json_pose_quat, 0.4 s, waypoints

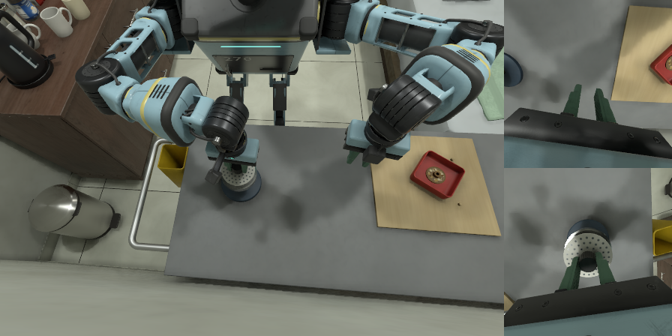R 515 -19 126, 0 0 -100, -12 -99 0, 29. L 506 274 172, 0 0 -100, 21 98 0, 25. Base. Camera 763 59 709, -39 -6 -92, -5 100 -5
{"right": {"position": [0.515, -0.019, 0.126], "rotation": [0.001, 0.998, -0.061, -0.001], "gripper": 0.029}, "left": {"position": [0.506, 0.274, 0.172], "rotation": [0.000, -0.105, -0.995, 0.000], "gripper": 0.025}, "base": [0.000, 0.000, 0.000]}

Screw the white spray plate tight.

{"right": {"position": [0.515, -0.019, 0.124], "gripper": 0.000}, "left": {"rotation": [0.000, -0.105, -0.995, 0.001]}, "base": [0.000, 0.000, -0.001]}
